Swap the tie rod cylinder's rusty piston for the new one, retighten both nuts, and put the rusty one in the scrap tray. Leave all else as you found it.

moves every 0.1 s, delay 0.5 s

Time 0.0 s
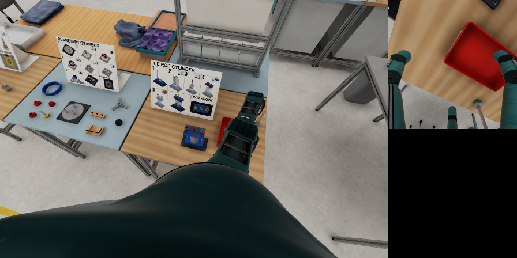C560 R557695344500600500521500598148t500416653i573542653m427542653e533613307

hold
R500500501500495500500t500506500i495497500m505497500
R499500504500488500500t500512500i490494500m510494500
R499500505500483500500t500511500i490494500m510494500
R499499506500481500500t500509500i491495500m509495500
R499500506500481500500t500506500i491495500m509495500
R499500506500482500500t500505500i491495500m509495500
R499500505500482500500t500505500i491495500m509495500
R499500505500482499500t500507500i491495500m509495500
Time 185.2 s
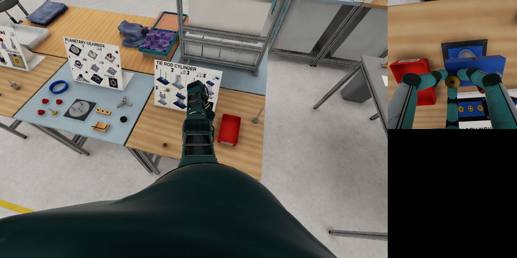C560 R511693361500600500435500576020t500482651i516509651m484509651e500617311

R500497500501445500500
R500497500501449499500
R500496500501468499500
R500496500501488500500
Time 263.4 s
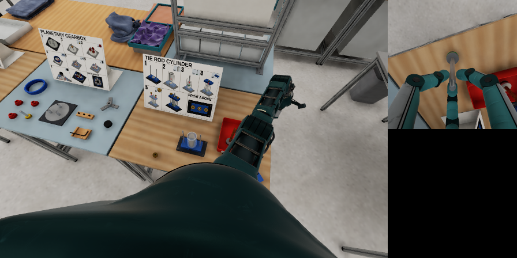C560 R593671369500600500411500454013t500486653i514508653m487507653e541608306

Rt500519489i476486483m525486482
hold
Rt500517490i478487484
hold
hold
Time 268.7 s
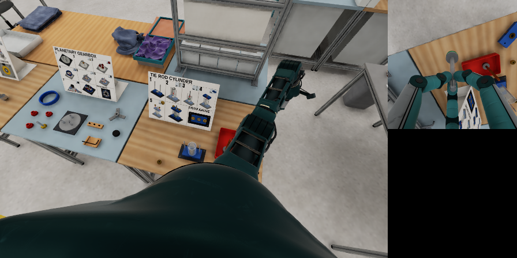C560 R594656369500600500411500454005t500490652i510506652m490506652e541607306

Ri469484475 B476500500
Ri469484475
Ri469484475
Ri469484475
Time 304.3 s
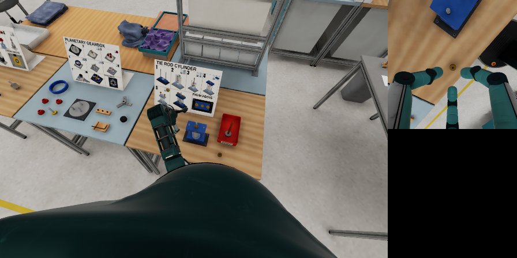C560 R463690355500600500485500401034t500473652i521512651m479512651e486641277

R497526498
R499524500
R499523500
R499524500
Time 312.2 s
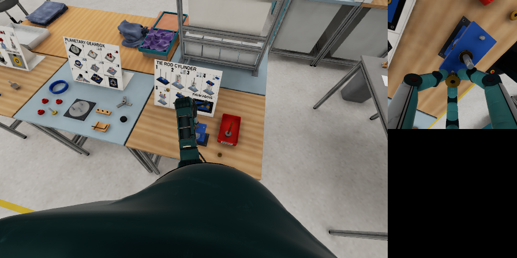C560 R491690367500600500485500401020t500483652i516509652m484509652e496639284

Ri485491492m516488490
R500501499i485491492m516488490
Ri485491492m516488490
Ri485491492m516488490
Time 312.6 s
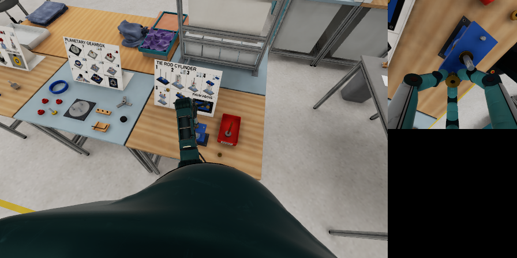C560 R491691367500600500485500401020t500483652i516509652m484509652e496639284

Ri485491492m516488490
R500500500i485491492m516487490
R500501500i485491492m516487490
R500502500i485491492m515487490
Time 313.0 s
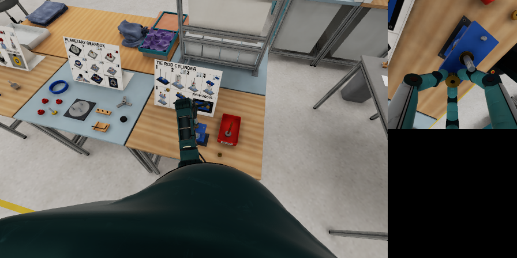C560 R491691367500600500485500401020t500483652i516509652m484509652e496639284

R500502500i485491492m515487490
R500502500i485491492m515487490
R500502500m515487490
Rm515487490
Rt500514493i484490491m516487489
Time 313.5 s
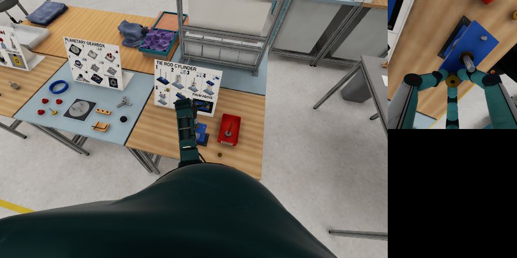C560 R491692367500600500485500401020t500483652i516509652m484509652e496639284

Ri485491492m515487490
Ri485491492m515487490
Ri485491492m515487490
R501501500i485491492m515487490
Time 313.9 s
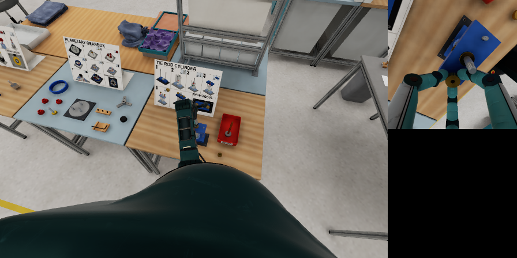C560 R491693367500600500485500401020t500483652i516509652m484509652e496639284

R500502500i485491492m515487490
Rt499513494i485491492m515487490
Rt499515492i483489490m517486488
Rt499517491i481488488m520485486
Rt499519490i478487487m522483485
R500501499500502500500m522483485
R501501499500511500500m521483485
R501501500500522500500t499516492i482488489m518485488
R500501500500527500500t499517491i480488488m520484486
R500501499500528500500t499518490i479487487m522483485
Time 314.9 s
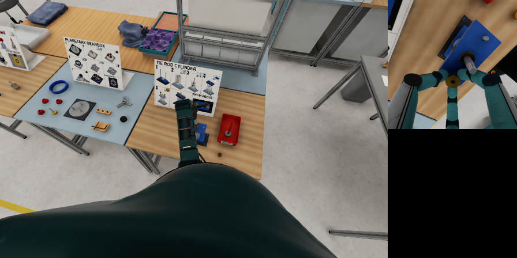C560 R491693367500600500485500401019t500483652i516509652m485509652e496639284

R500501500500528500500i479487487m521483485
R500501500499527500500t499517491i481488489m519484487
R500501499499527500500t499518490i479487487m521483485
R500501499500527499500t499518490i479487487m521483485
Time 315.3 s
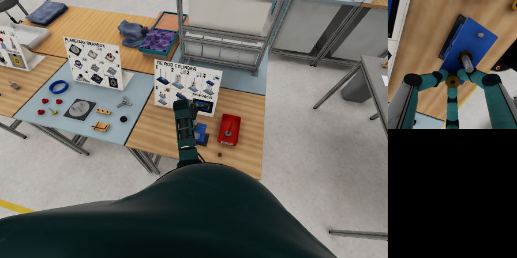C560 R491693367500600500464500407019t500483652i516509652m485509652e494639285

R500501499500527499500i479487487m521483485
R500501499499528500500i479487487m521483485
R500501499499528500500i479487487m521483485
R500501499499525500500t499518490i479487487m521483485
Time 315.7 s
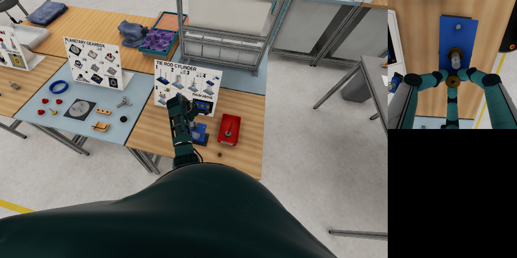C560 R491693367500600500429500429019t500483652i516509652m485509652e491635290

R500501499500516500500i479487487m521483485
Ri479487487m521483485
Ri479487487m521483485
Ri479487487m521483485
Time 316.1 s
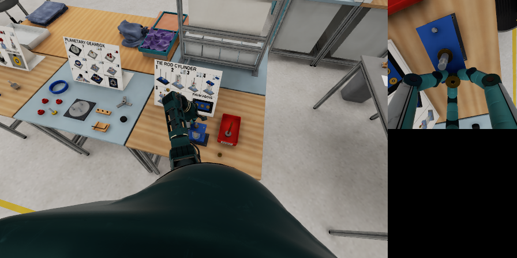C560 R491693367500600500409500459019t500483651i516509652m485509652e489632295

Rt499514493i484490491m516487490
Rt500505498i494496497m506495497
Rt500499500i501500500m499500500
Rt500499500
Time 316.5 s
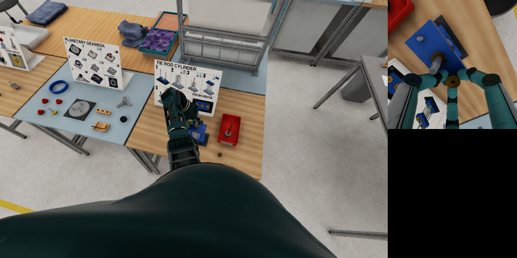C560 R491693367500600501401500483019t500483651i516509652m485509652e488628300

Rt500498500i502501500m499501500
R500501500t500498500i502501500m499501500
Rt500494500i505503500m495503500
Rt500491500i507504500m492505500
Rm493504500
Rm496502500
R500499501500499500500
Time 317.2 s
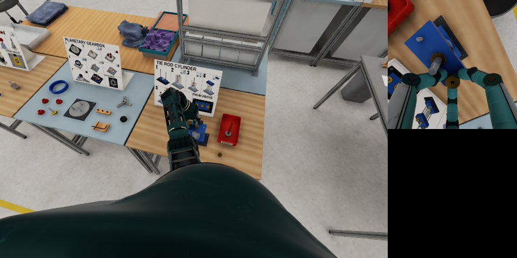C560 R491693366500600500401500483024t500480652i518510652m482510652e488628300

R500497500500492500500
R500495500500483500500
R500496500500472500500
R500499500500463500500
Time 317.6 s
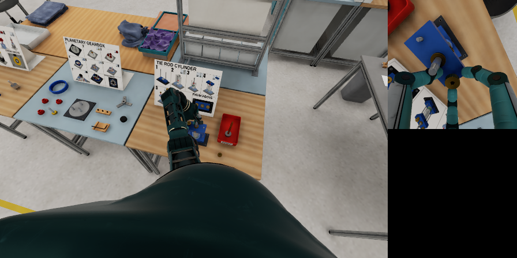C560 R491693367500600500402500483041t500471652i524514652m475515652e488628300

R500500499500458500500
R500500499500457500500
R501500500500458501500
R501501500500459501500
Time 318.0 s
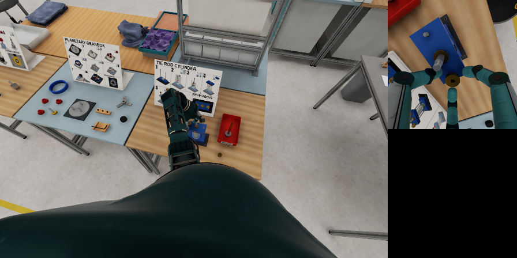C560 R491692367500600500406500465042t500471652i525514652m475515652e488630297

R501502500501468500500
R501503500501478500500
R500502501501488500500
R500501500
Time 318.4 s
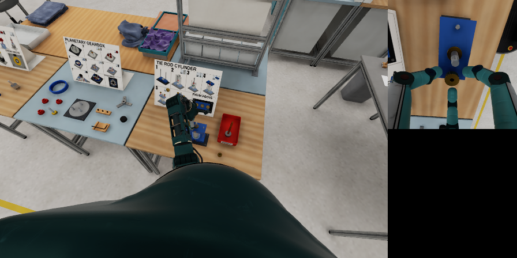C560 R491692367500600499444500417042t500471652i525514652m475515652e492637288

hold
hold
hold
Rt500502500i499499500m502499500
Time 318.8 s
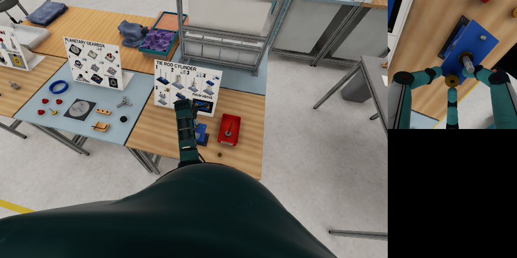C560 R491693367500600500483500401042t500471652i525514652m475515652e496640284

Rt500507500i494496500m507496500
Rt500511500i491495500m510494500
Rt500511500i491495500m510494500
Rt500502500i497498499m504498499
Rt500506497i491495496m510494495
Rt500511494i485491491m516491490
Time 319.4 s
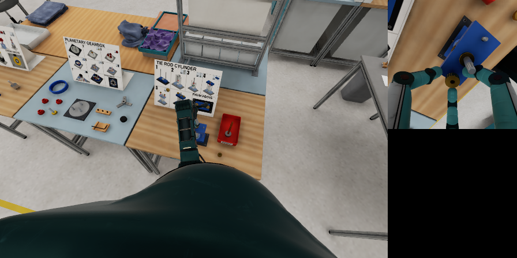C560 R491693367500600501485501401040t500472652i525514652m475514652e496640283

Rt500512494m517490491
R500499500500504500500m516491491
R500500500499523500500
R500500500499543500500i487492493
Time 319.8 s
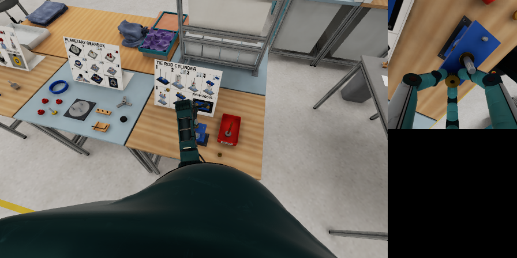C560 R491693367500600501485501401024t500480652i518510652m483510653e496640283

R500499500500553500500t500512495i486492493m516490491
R500500500500555500500t500513494i484490491m518489489
R500500500500555500500t500515492i481489489m521488487
R500500500500552499500t500516492i480488488m521487486
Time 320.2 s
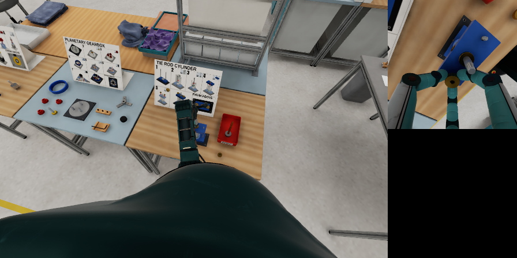C560 R491693367500600500478500402020t500482651i516509651m484509652e495639284

R500499500500533499500m521487486
Rm521487486
Rt500513493i483490490m518489489
R500499500500500500500t500510495i487492493m514491492
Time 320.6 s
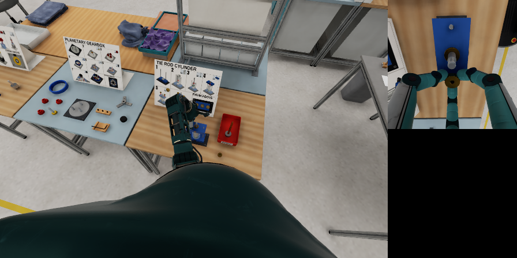C560 R491693367499600500416499446020t500482651i516509651m484509652e490632294

Rm514491492
Ri487492493m514491492
Rt500508496i490494495m511493494
Rt500503499i497498498m504498498
